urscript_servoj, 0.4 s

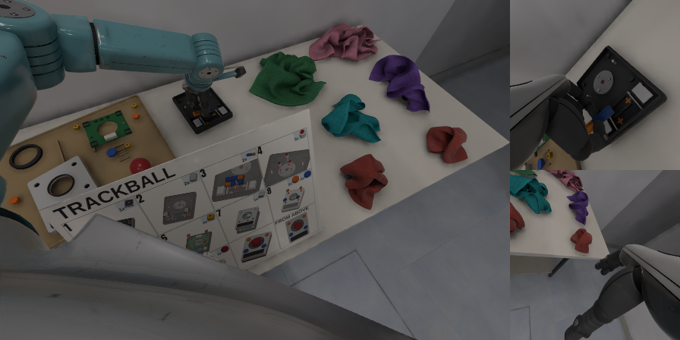R joints -7 53 27 130 54 -85 19, 392 -410 189, 0 0 -100, 100 0 0, 96, tips 15 -12 123, 21 106 124, 4 106 125. L joints 86 42 -107 83 59 -81 105, 525 336 51, -23 -5 -97, -53 -83 17, 3, tips 18 -33 107, 18 -57 108, 7 -45 63. Torso joints 329. Base. Head 20 60. Camera 124 22 567, 47 17 -87, 34 -94 0
servoj([-0.1163, 0.9337, 0.4654, 2.2759, 0.9414, -1.4758, 0.3244]) # right
rq_move(0) # right
set_thumb([0.015, -0.012, 0.123]) # right
set_index([0.021, 0.106, 0.124]) # right
set_middle([0.004, 0.106, 0.125]) # right
servoj([1.5026, 0.7274, -1.8619, 1.4464, 1.0313, -1.4126, 1.8273]) # left
rq_move(247) # left
set_thumb([0.018, -0.033, 0.107]) # left
set_index([0.018, -0.057, 0.108]) # left
set_middle([0.007, -0.045, 0.063]) # left
set_torso([0.329])
set_base([0.000, 0.000, 0.0000])
set_head([0.3491, 1.0493])

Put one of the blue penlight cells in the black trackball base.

servoj([-0.1170, 0.9327, 0.4661, 2.2757, 0.9423, -1.4748, 0.3237]) # right
servoj([1.4781, 0.6438, -1.8621, 1.3416, 1.0247, -1.3586, 1.7529]) # left
rq_move(255) # left
set_thumb([0.019, -0.040, 0.103]) # left
set_index([0.019, -0.051, 0.105]) # left
set_base([0.000, 0.000, -0.0001])
set_head([0.3479, 1.0505])
